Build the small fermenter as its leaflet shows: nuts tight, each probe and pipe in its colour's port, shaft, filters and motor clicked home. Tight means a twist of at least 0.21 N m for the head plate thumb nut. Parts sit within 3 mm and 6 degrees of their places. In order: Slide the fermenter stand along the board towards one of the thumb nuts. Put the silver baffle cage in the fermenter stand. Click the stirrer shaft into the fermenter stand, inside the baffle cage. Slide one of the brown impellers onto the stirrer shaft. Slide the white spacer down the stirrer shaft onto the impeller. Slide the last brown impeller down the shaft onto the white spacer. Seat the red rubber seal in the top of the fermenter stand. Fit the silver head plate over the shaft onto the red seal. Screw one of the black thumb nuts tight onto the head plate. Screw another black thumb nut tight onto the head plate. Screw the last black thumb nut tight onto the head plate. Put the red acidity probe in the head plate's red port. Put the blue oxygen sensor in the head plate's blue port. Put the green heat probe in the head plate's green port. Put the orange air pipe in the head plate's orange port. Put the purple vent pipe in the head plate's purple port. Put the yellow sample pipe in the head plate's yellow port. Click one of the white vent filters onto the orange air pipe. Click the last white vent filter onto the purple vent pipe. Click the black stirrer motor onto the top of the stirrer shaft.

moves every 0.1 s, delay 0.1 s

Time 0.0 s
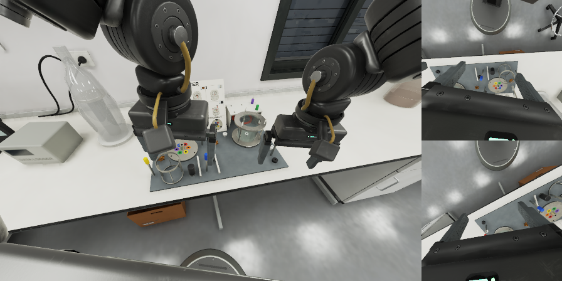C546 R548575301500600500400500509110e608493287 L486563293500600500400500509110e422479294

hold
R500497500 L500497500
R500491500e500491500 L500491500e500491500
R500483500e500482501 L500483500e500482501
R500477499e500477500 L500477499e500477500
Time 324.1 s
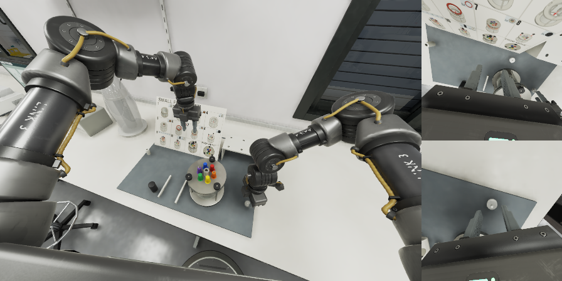C546 R543658309500600500520500402043e592554319 L475614374500600500597500476043e437523329

R501515499
R500513499
R500511500
R500510500
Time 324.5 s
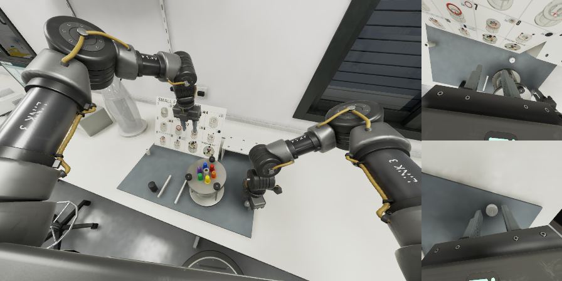C546 R543664308500600500520500402043e592560319 L475614374500600500597500476043e436523329

R500507500
hold
hold
R500499500500500500460
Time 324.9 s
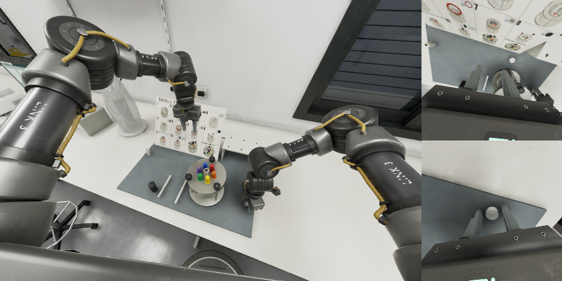C546 R543667309500600500520500402043e592563319 L475615374500600500597500476043e436523329

R500499500500500500460
R500500500500500500460
R500500499500500500468
hold
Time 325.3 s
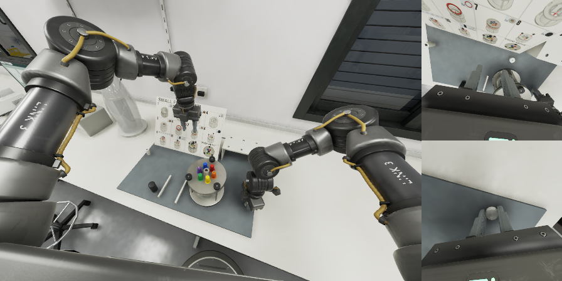C546 R543667309500600500520500402026e592563319 L475615374500600500597500476043e437524329

R500500500
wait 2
R500498500
R501488500
R501477500
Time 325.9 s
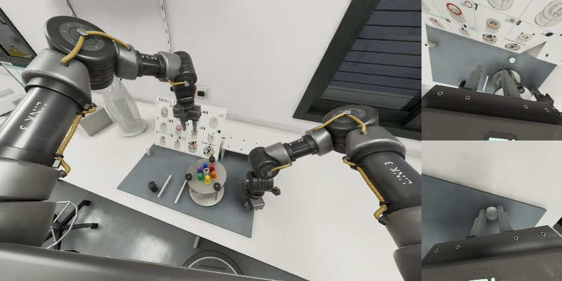C546 R543667309500600500520500402025e592563319 L475615374500600500597500476043e437523329

R500471500e502474501
R500473500e501474500 Le501499500
R500483500
hold
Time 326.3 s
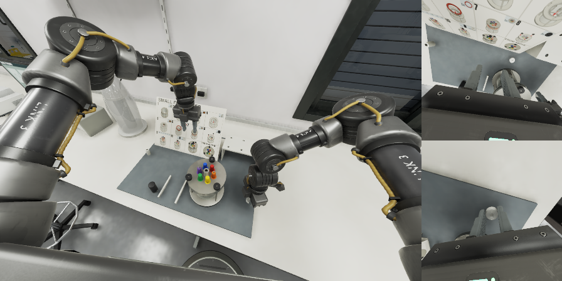C546 R543657309500600500520500402025e593553319 L475615374500600500597500476043e437524329

hold
hold
R496492501
R490481502
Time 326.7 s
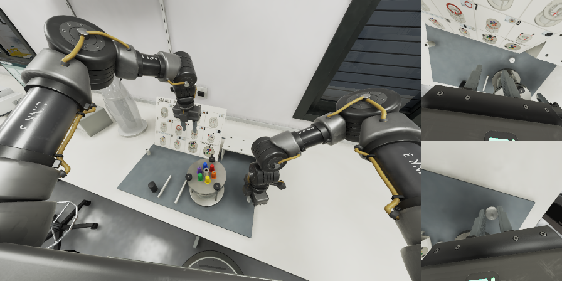C546 R543655309500600500520500402025e593552319 L475615374500600500597500476043e437523328

R485469505
R482461507
R480456509
R479456509e485460496
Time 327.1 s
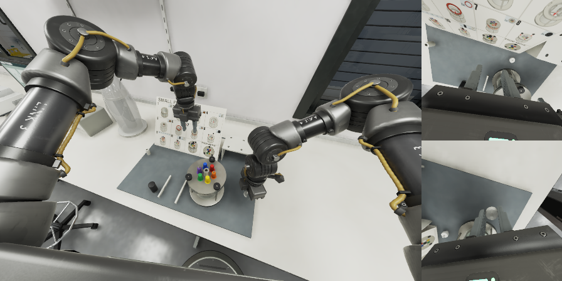C546 R538643311500600500520500402025e589542319 L475615374500600500597500476043e437523329

R477459509
R473461510
R468466513
R464473515
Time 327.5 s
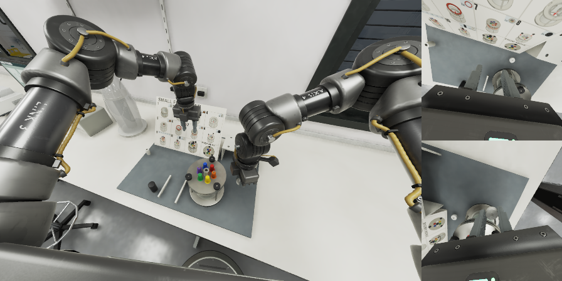C546 R529627314500600500520500402025e581527317 L475614374500600500597500476043e437523329

R460483516
R459492517
R466499514
R477502509e478501500
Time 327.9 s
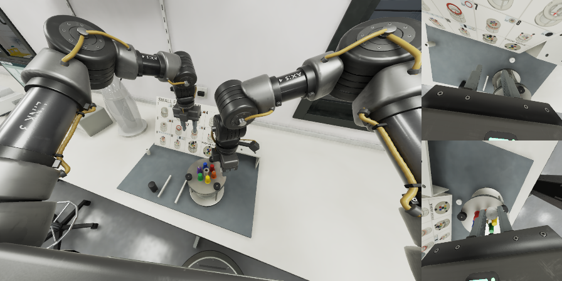C546 R511617321501600500520500402025e567522317 L475614374500600500597500476043e437523329

R489502504
R497501501
hold
hold
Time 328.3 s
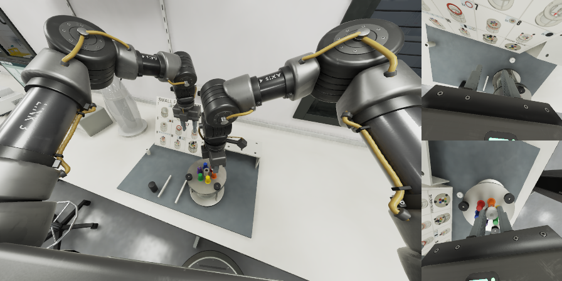C546 R505617324500600500520500402025e560523317 L475615374500600500597500476043e437523329

hold
hold
R500504501
R500507501
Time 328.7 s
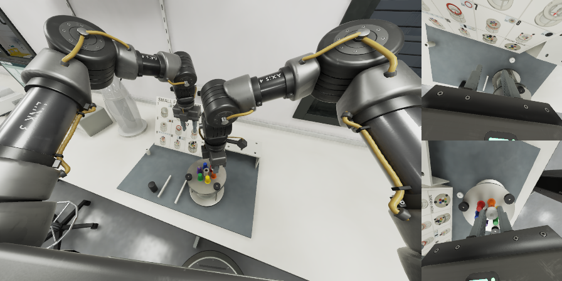C546 R505618324500600500520500402025e560523317 L475615374500600500597500476043e437523329

R500508501
R499507500
R499506500
R499505500
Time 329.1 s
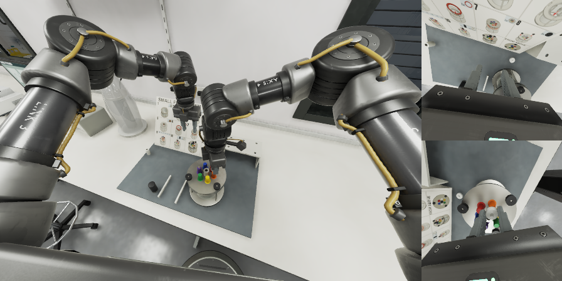C546 R505621324500600500520500402025e560525317 L475615374500600500597500476043e437523329

R500503499
hold
hold
R500500500
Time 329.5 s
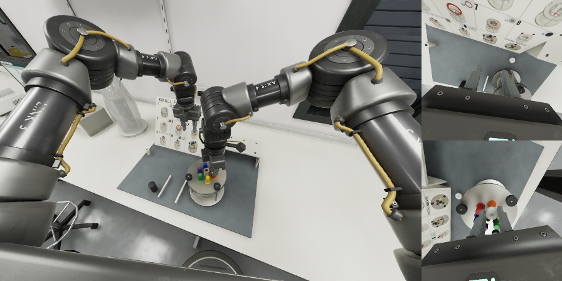C546 R505622324500600500520500402025e560527318 L475615374500600500597500476043e437523329

hold
hold
R500502500
R500504500
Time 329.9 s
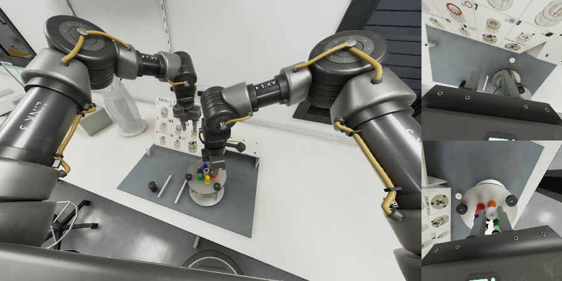C546 R504622324500600500520500402025e560527318 L475615374500600500597500476043e437523329

R500505500
R500505500
hold
hold
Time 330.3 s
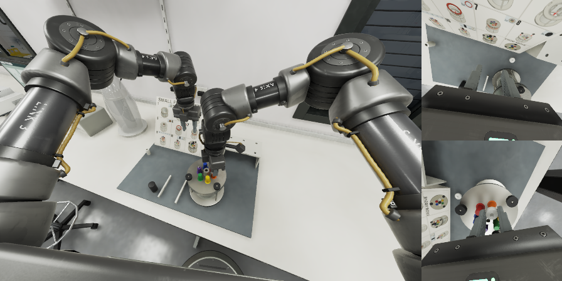C546 R504623324500600500520500402025e559528318 L475614374500600500597500476043e437523329

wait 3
R500501500
R501497500
R500494500
R500492499
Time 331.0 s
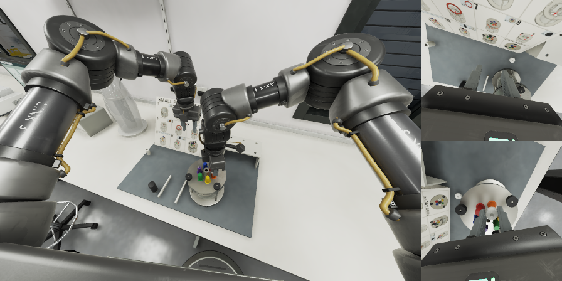C546 R504623324500600500520500402025e560527318 L475615374500600500597500476043e437523329

hold
hold
hold
hold
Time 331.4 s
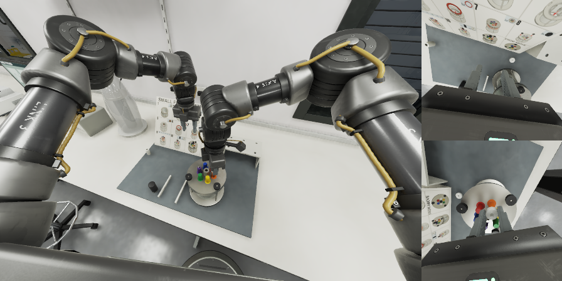C546 R504621324500600500520500402025e560526318 L475614374500600500597500476043e437523329

hold
R500502500
R500504500
R500506500
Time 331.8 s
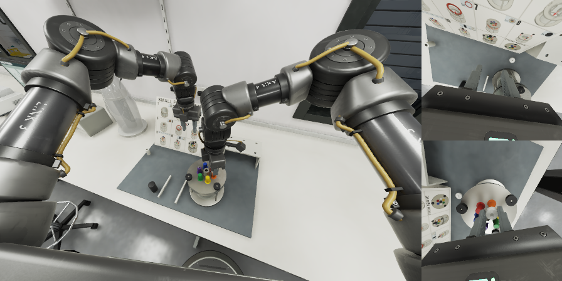C546 R504622324500600500520500402025e560526318 L475615374500600500597500476043e437523329

R500506500
R500504500
R500501500500500500515
R500501500500500500510
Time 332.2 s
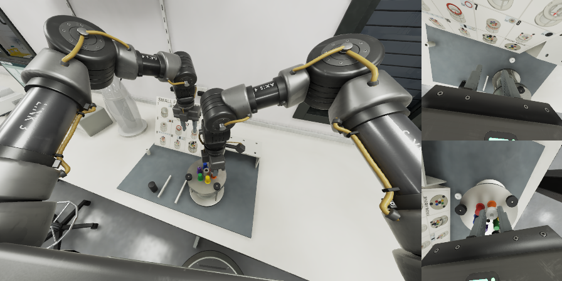C546 R504623324500600500520500402025e559528318 L475615374500600500597500476043e437523329

hold
hold
hold
hold
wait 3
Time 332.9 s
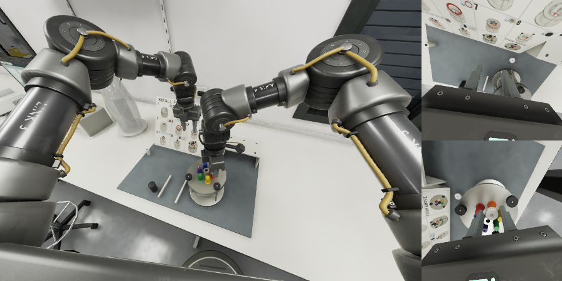C546 R504624324500600500520500402035e559528318 L475615374500600500597500476043e437523329

hold
R500498500 L502500499
R500490500 L509501495500498500500
R503480500 L518504490500497500500
R516476500 L527513486500495500500
R532478500500500501525e532479493 L532524483500493500500
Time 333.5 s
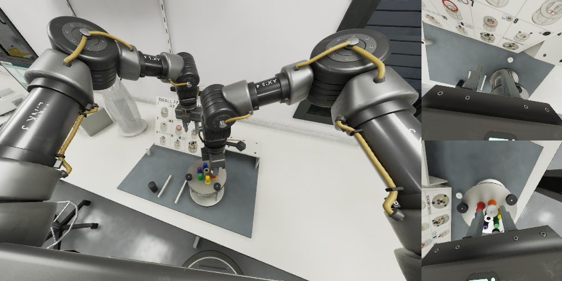C546 R505619324500600500520500402035e561525317 L479615372500600500598500478043e439524329

R545486502e543485493 L532533484500492500500
R553494503 L528538487500492500500
R555499503 L525543489500492500500
R553501503 L521546490500492500500
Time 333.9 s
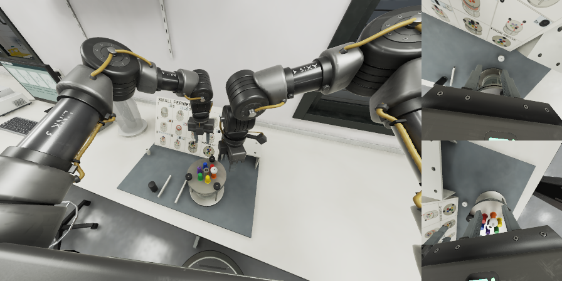C546 R522613325499600500520501402051e577519315 L491628366500600500599500489043e446533331

R551503502 L519545490500493500500
R550504502e542499486 L517542490500494500500
R540504501e532500488 L512533492500496500500
R527502501 L505522496501498500500
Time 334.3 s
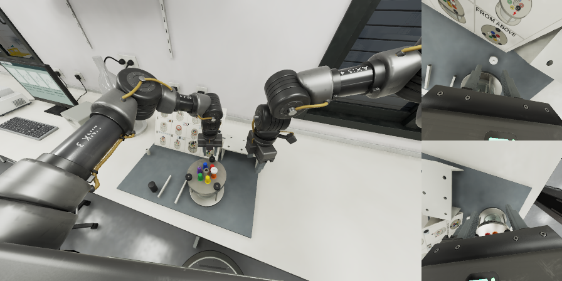C546 R544614327499600500520500402060e598520310 L500647362500600499600500500043e455548332

R513501500 L501511499
R503500500500500499500
hold
hold
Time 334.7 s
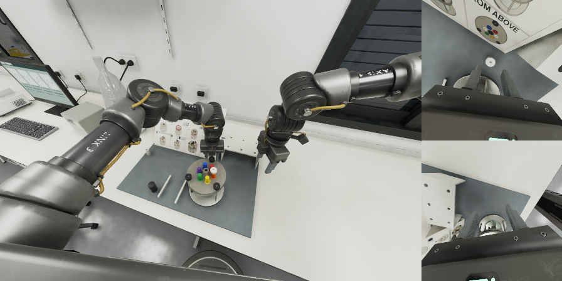C546 R552615327499600500520500402060e604520308 L502654361499600500600501501043e457553332

L499508501
L498517502
L497520502
L497518501
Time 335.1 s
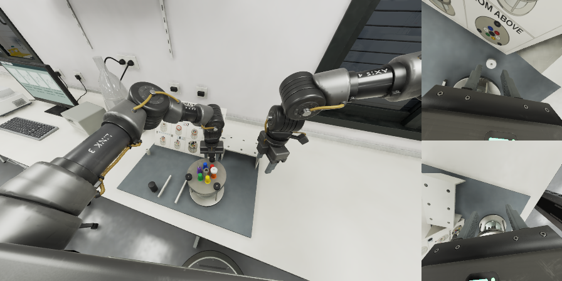C546 R552615327500600500520500402060e604520308 L501657361500600500600500501043e457556332

L498516501
L500515500
L501512500
L500511499
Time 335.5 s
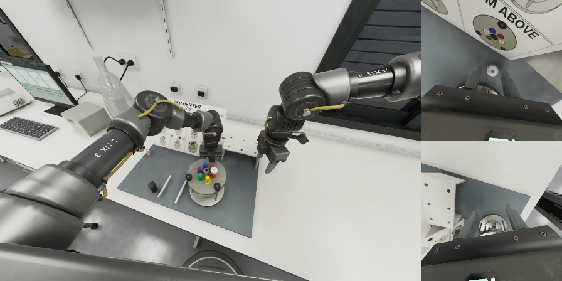C546 R552615327500600500520500402060e604520308 L501664362500600500600500501043e458561331

L500506500
hold
hold
L499500500500499500460
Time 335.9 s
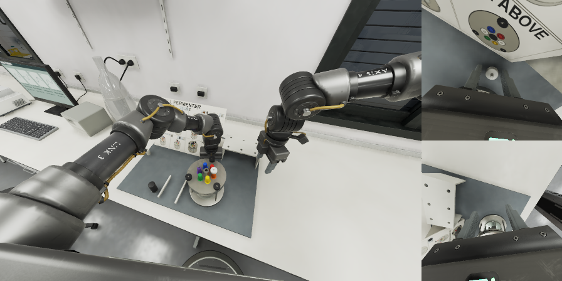C546 R551615327500600500520500402060e604520308 L501667362500600500600500501043e459564331

L500500500500499500460
L500500500500500500460
L500500499500501500461
hold
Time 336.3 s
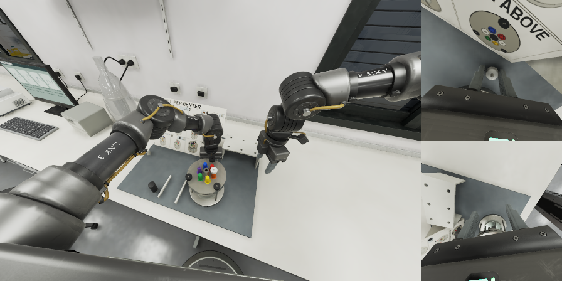C546 R552615327500600500520500402060e604520308 L501667362500600500600500502032e459564331

hold
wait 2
L500499500
L500493500
L500485500
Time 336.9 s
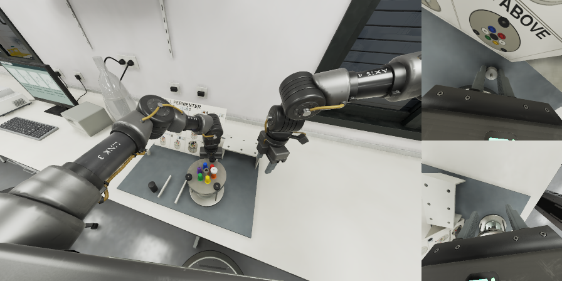C546 R552615327500600500520500402060e604520308 L501667362500600500600500501025e459563331

L501475499
L501470498
L501472499
L500480500
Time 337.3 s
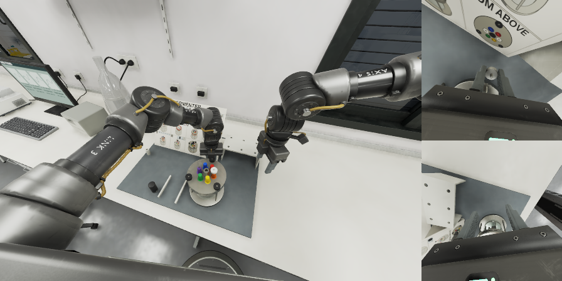C546 R552615327500600500520500402060e604520308 L501660361500600500600500501025e457557332

L501490500
hold
hold
hold
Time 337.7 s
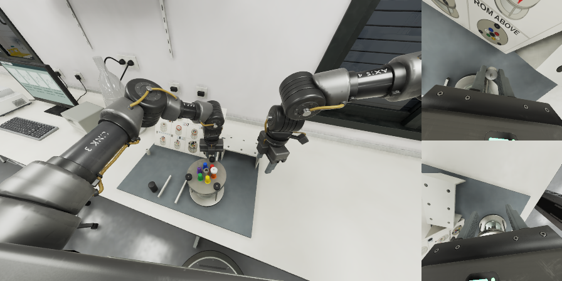C546 R552615327500600500520500402060e604520308 L501653361500600500600500501025e456553332

hold
hold
hold
L499500500
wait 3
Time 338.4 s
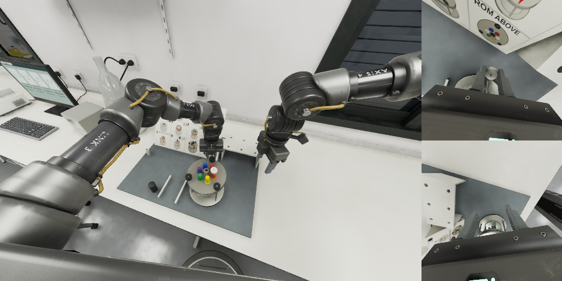C546 R552615327500600500520500402060e604520308 L501653361500600500600500501025e456553332

L499491497
L497480495
L496468492e489472500
L495459489
